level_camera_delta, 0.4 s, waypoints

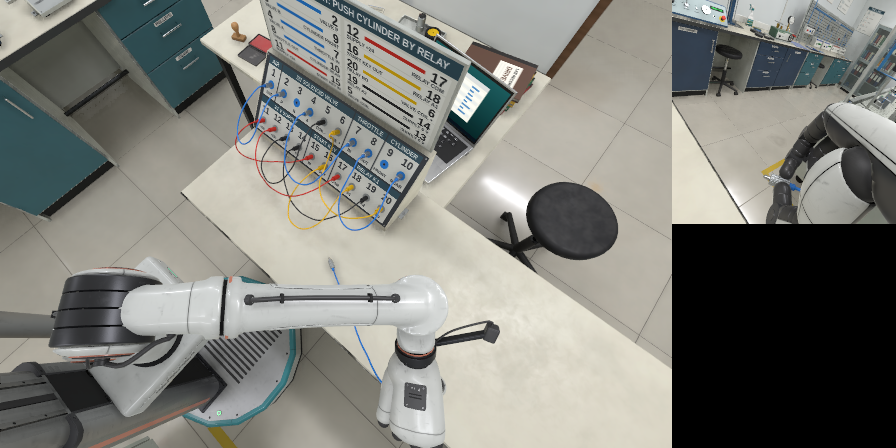R 146 702 -137, 19 96 -22, -18 -19 -96, 0, tips 25 52 155, 26 79 157, 9 64 89, -14 61 79, -32 60 72. Base. Camera 892, -4 93 36, 100 5 0

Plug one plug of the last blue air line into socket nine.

R515456542493482507500t501510495i502490495m500500500r500500500l501500500 B500500500
